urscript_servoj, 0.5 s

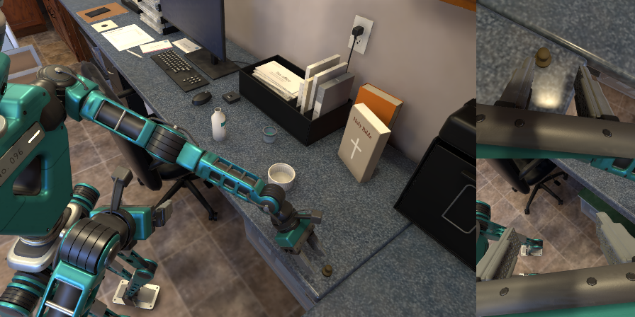R joints 51 32 -33 122 -83 88 -24, 352 -28 303, -9 76 -65, 99 14 3, 94. L joints 66 -7 -43 13 -127 33 -21, 736 45 55, 63 -33 -71, -46 -89 1, 50. Torso joints 185. Camera 611 -366 837, -12 68 -72, 99 17 -1
servoj([0.8965, 0.5619, -0.5723, 2.1279, -1.4572, 1.5337, -0.4150]) # right
rq_move(0) # right
servoj([1.1587, -0.1146, -0.7536, 0.2254, -2.2176, 0.5793, -0.3639]) # left
rq_move(120) # left
set_torso([0.185])

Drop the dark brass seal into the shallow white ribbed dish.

servoj([0.9067, 0.5600, -0.5706, 2.1256, -1.4510, 1.5376, -0.4083]) # right
servoj([1.1189, -0.0287, -0.7889, 0.4729, -2.3228, 0.6982, -0.1814]) # left
set_torso([0.159])
